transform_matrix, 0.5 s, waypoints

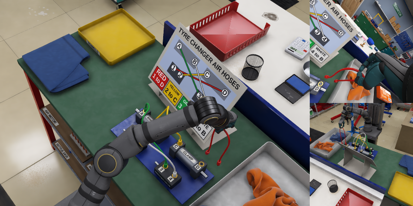R 605 -73 328, -1 -4 -100, 99 -15 0, 0, tips 15 30 91, 16 45 92, 6 38 53. Base. Camera -12 -401 1315, 41 44 -80, 77 -64 4
matrix: 0.150 0.989 -0.005 0.605 0.988 -0.151 -0.039 -0.073 -0.040 0.001 -0.999 0.328; gripper: 0.000; thumb: 0.015 0.030 0.091; index: 0.016 0.045 0.092; middle: 0.006 0.038 0.053
base: 0.000 0.000 0.000

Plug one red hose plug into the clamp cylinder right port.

matrix: 0.076 0.997 -0.003 0.411 0.997 -0.076 -0.005 -0.067 -0.006 -0.003 -1.000 0.330; thumb: 0.015 0.038 0.087; index: 0.017 0.038 0.088; middle: 0.006 0.037 0.053
